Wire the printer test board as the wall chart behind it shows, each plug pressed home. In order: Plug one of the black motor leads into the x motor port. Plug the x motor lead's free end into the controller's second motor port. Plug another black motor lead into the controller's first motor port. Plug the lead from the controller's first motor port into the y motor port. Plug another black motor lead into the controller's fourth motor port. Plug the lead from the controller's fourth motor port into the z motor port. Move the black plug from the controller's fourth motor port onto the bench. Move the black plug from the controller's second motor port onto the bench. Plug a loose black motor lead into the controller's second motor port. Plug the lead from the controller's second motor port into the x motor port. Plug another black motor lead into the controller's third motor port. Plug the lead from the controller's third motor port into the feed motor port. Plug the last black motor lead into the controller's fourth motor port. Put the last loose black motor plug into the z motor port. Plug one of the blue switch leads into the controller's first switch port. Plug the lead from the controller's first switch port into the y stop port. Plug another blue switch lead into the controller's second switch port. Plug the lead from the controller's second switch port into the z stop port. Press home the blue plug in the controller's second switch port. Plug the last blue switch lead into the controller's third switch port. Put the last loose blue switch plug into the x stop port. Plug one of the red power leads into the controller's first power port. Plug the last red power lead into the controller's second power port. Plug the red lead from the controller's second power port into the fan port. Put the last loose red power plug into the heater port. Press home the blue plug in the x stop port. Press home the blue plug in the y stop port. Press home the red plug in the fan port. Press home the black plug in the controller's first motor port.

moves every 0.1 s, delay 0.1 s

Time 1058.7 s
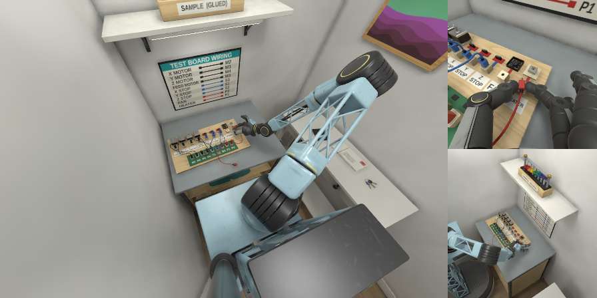C557 R525710436437557552563500577010t500481676i530603672m500514678r470603672e615569367

R501504500t500504499i500501499
Rm500494499r500499500
R501505500t500505499i500498501m500494498r500497502
Ri500496502r500496503
Rt500505498i500495503m500494498r500495503
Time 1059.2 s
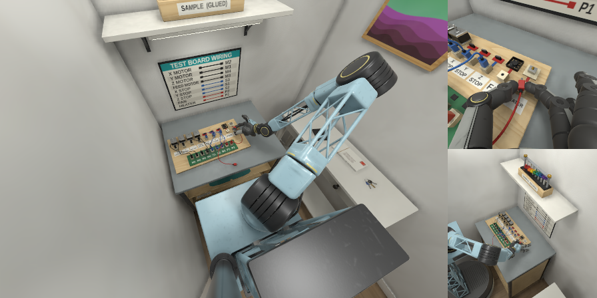C557 R525710436437557552563500577010t500480676i530607670m500513677r470605670e615570367

Ri500495503
hold
hold
Rt500504499m500495499
Ri500502498m500496499r500503499
R501505499t500503499i500505497m500497499r500505497
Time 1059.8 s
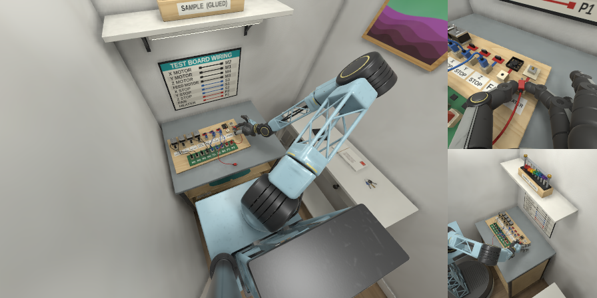C557 R525710436436557552563499577010t500480676i530600674m500513677r470601673e615570367

Ri500507496r500506497
R502506498i500507496m500498499r500506496
Ri500506496m500498500r500506496
Ri500505497r500505497
Ri500504497r500504497
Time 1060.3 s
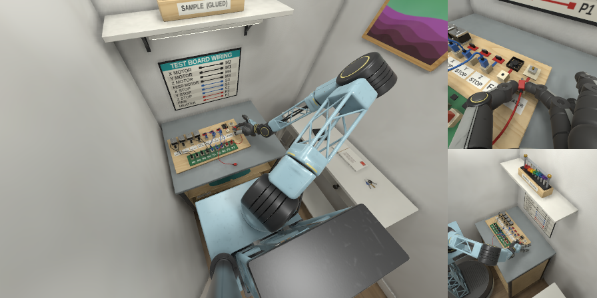C557 R525710436436556553563499578010t500480676i530609668m500514677r470610668e615570367

Rt500502500i500503498r500503498
Ri500502498
Ri500502499r500502499
hold
hold
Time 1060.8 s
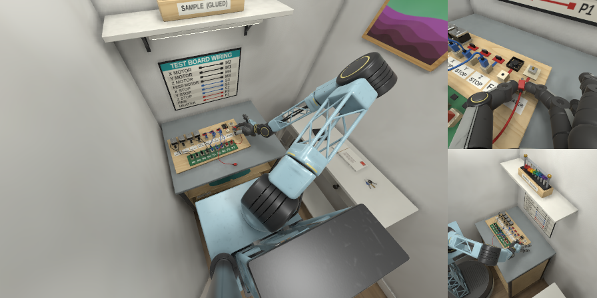C557 R525710436436556553563499578011t500480676i530614665m500514677r470615665e616570367

Rt500505498m500494498
Rt500508497i500496503m500489496r500496502
R502504499t500510496i500492505m500486495r500493505
R502502498i500492505r500492505
R502500499498498499500i500492505r500492505
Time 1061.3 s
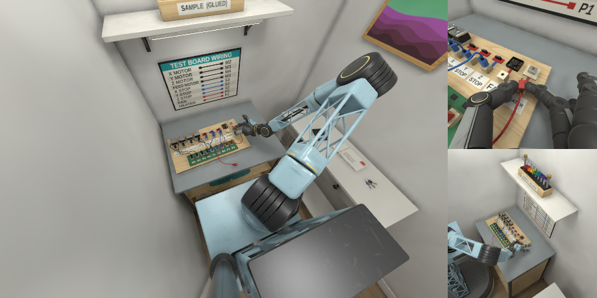C557 R525710436436557552563499577009t500481676i530609669m500513677r470610668e615570367

R502498500499496500500i500492505r500492504
R502497501499493500500i500493504m500486494r500492504e510503494
R502496503500490500500t500507497m500488495r500493504e502499498
R502498504500488500500t500505498i500497501m500492497r500494503e490493506
R503500504500486500500t500504499m500493498r500498501e475488515
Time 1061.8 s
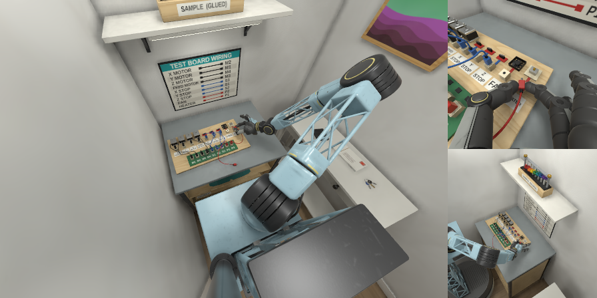C557 R526709436430557543552500585009t500481675i530599675m500514678r470597675e617570366

R502500504500485500500t500504499m500494498r500502499
R501501503499487500500t500505499i500501499m500492497
R501501502499491500500t500506498i500500499m500491496r500501499
Rt500504499m500494498
R500501500500498500500i500502499r500502499
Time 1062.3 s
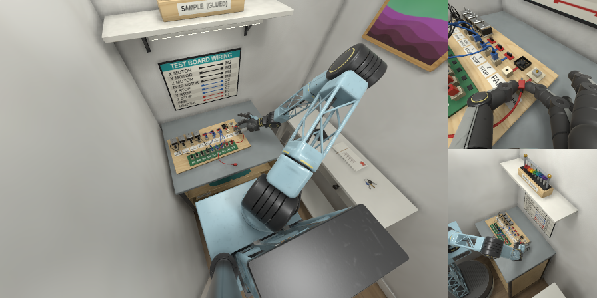C557 R527709437423557529535500594009t500481676i530598674m500514678r470598675e606566372

Ri500503499r500503499
Ri500503499m500493497r500503498
R499500500
hold
Rt500503499i500502499m500495498r500503499
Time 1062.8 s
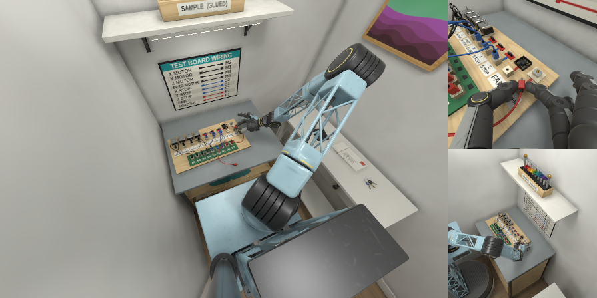C557 R527710437423557528534500594010t500481676i530601673m500514678r470601673e606566373

R500501500i500504498m500496498r500505498
R500502500i500506497r500506497
R500503500i500506497r500505497
R500503500
R500503499i500503498r500503498
R500503499
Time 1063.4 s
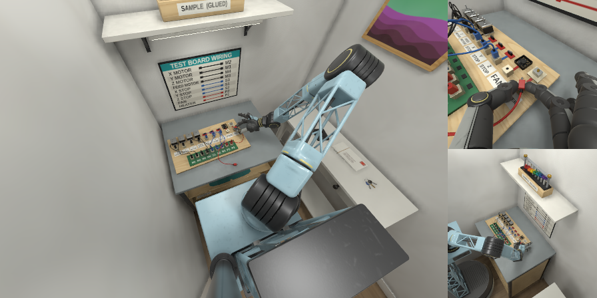C557 R527711437423557528534500594010t500481676i530608669m500514677r470608669e606567373

R500503500
R500503500
hold
R500502500
Rt500502499m500496499
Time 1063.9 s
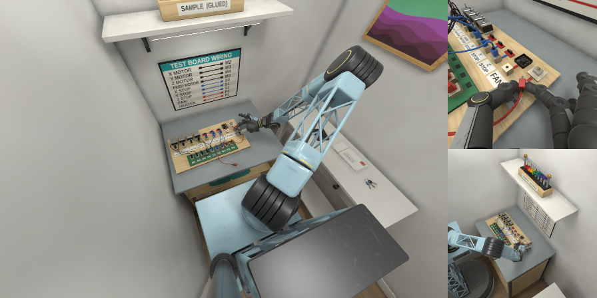C557 R527712437423557528535500594009t500481676i530610668m500514677r470610668e606568374

hold
hold
hold
Rt500503499i500501499m500495499r500502499
Ri500503498m500494498r500503498
